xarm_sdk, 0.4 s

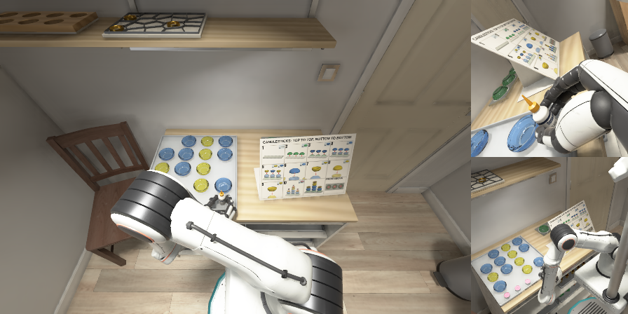R 410 218 51, 92 -17 -36, -18 -98 0, 31, tips 21 39 177, 33 92 178, 9 91 179, -14 57 94, -30 55 85. Base. Head 0 50. Camera 17 159 828, 64 0 -77, 0 -100 0
arm.set_servo_cartesian([409.9, 217.7, 51.1, 179.7, -68.9, -10.1])
arm.set_gripper_position(192)
arm.move_thumb(21.3, 39.4, 177.1)
arm.move_index(33.4, 91.7, 177.9)
arm.move_middle(9.0, 91.1, 178.7)
arm.move_ring(-13.9, 57.1, 93.8)
arm.move_little(-30.1, 55.4, 84.8)
base.move(0.0, 0.0, 0.0)
head.move(-0.1, 50.5)

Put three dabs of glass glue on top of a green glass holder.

arm.set_servo_cartesian([410.0, 217.8, 51.0, 179.8, -69.0, -10.2])
arm.set_gripper_position(90)
arm.move_thumb(21.7, 44.0, 175.6)
arm.move_index(33.4, 87.3, 178.0)
arm.move_middle(9.0, 89.2, 177.2)
arm.move_ring(-14.0, 56.5, 93.4)
arm.move_little(-29.9, 56.1, 84.4)
base.move(0.1, -0.1, 0.0)
